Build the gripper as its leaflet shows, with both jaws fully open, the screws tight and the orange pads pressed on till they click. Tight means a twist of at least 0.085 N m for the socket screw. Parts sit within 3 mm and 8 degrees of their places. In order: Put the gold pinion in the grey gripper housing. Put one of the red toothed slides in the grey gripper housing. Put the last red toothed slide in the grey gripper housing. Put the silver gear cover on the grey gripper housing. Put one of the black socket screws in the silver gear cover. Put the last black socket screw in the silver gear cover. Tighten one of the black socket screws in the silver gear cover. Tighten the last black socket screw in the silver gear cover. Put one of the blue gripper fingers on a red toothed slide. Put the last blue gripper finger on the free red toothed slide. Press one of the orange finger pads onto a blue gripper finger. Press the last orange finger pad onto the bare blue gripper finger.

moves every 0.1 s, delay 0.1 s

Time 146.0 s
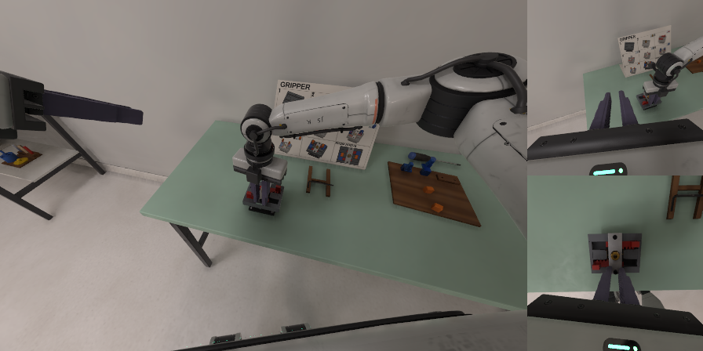C548 R498616327501600499595499469016e567527308 L443540322535558573590500457019e365538236 E493548

R500500500500448500500
R500500500500448500500
R500499500500447501500
R500500500500448501500
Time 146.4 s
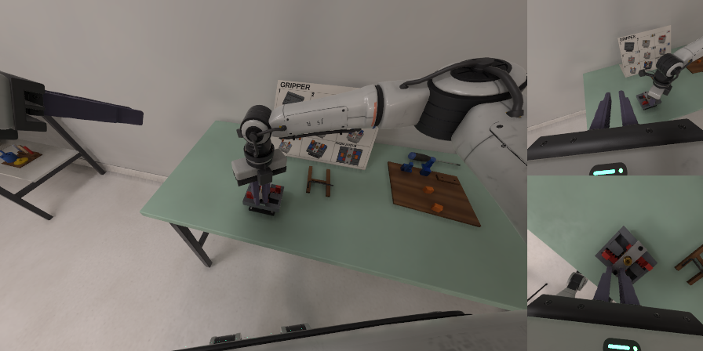C548 R498616327501600500589499546016e567528308 L443541322535558573590500457019e365539236 E493548

R500500500500448500500
R500500500500448500500
R500500500500448500500e500500500
R500500500500448500500
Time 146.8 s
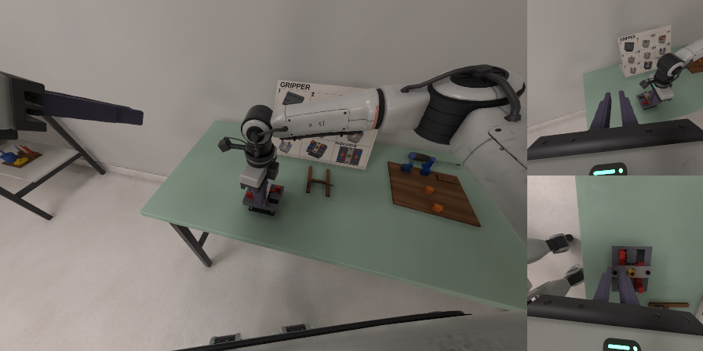C548 R498616327500600500528500596016e569530308 L443541322535558573590500457019e365539236 E493548

R500500500500448500500
R500500500500448500500
R500500500500448500500
R500500500500448500500
